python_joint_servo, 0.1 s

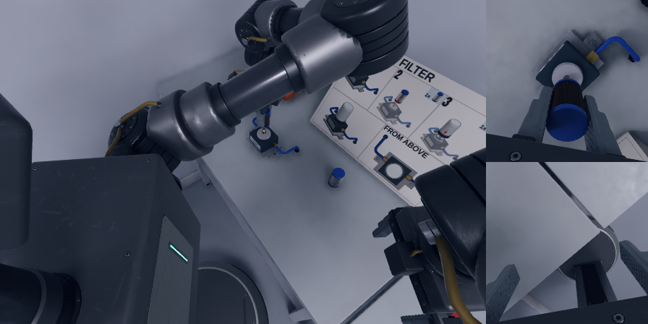R joints 129 -6 -104 90 -72 39 -173, 455 42 1109, 0 0 -100, 0 -100 0, 110. L joints 114 3 96 134 68 12 102, 300 504 973, 0 0 -100, 50 86 0, 33. Torso joints 700. Base. Camera 248 -18 1524, -3 56 -83, 100 -4 -6
right.servo_j([2.253, -0.104, -1.812, 1.565, -1.251, 0.681, -3.016])
right.gripper.move(0.110)
left.servo_j([1.993, 0.060, 1.681, 2.330, 1.186, 0.213, 1.777])
left.gripper.move(0.033)
torso.move(0.700)
base.move(0.000, 0.000, 0.000)

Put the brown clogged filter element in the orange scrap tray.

right.servo_j([2.254, -0.105, -1.812, 1.564, -1.251, 0.681, -3.016])
left.servo_j([1.999, 0.058, 1.673, 2.330, 1.187, 0.225, 1.776])
left.gripper.move(0.028)
